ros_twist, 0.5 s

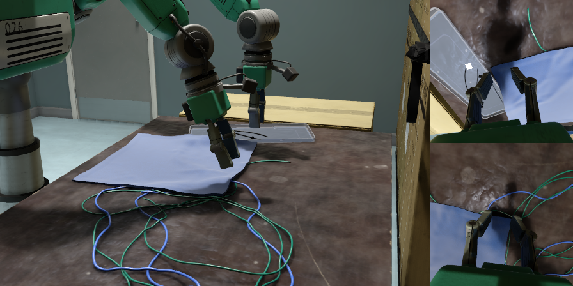R 620 -150 73, 34 -1 -94, -1 -100 0, 36. L 615 108 72, 0 0 -100, 0 -100 0, 36. Base. Camera 858 -977 396, -29 90 -32, 95 30 -2

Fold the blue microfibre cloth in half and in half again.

right_twist: {linear: {x: -0.006, y: 0.005, z: -0.065}, angular: {x: 0.00, y: 0.00, z: -0.11}}
right_gripper: {position: 0.036}
left_twist: {linear: {x: -0.001, y: 0.000, z: -0.066}, angular: {x: 0.00, y: 0.00, z: 0.06}}
left_gripper: {position: 0.036}
cmd_vel: {linear: {x: 0.000, y: 0.000}, angular: {z: 0.000}}
